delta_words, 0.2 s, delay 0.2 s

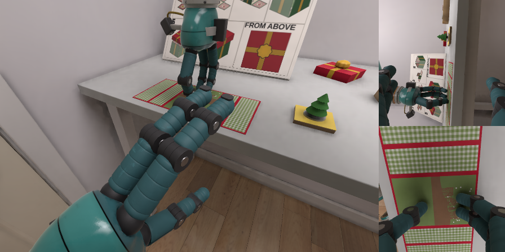R 19 153 322, 0 100 1, 50 -1 87, 41, tips 0 -30 145, 12 28 146, -12 28 146. L 15 140 114, 71 0 71, 0 100 0, 126, tips 0 75 145, 12 -74 147, -12 -74 147. Base. Head 8 38. Camera 171, 0 62 79, 100 0 0

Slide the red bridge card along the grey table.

R left 1 down 2 near 25 tipaway 0 open 1t500499500i500499500m500500500 L right 0 tipaway 0 B500500500 E499500
